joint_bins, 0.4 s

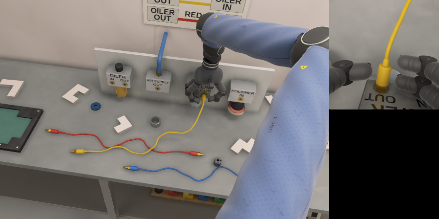R joints 106 25 -128 74 -66 24 42, 924 -255 1016, -5 0 -100, -11 99 0, 31, tips 0 -27 158, 15 26 160, -15 26 160. Torso joints 812. Base. Camera 77 -196 1883, 66 8 -75, 16 -99 3

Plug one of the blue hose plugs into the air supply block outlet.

134 132 130 138 124 127 130 49 128 129 128 128 126 128 128 126 127 128 128 128 128
